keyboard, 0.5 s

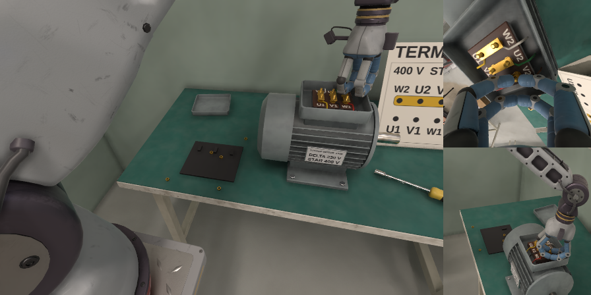R 293 308 492, -1 98 -20, 67 16 72, 5, tips 18 -11 130, 18 10 130, -18 6 130, -18 -6 130. Base. Camera 535, -5 68 73, 100 7 0

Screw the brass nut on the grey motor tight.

> a5 s4 e19 x5 index 0 0 1
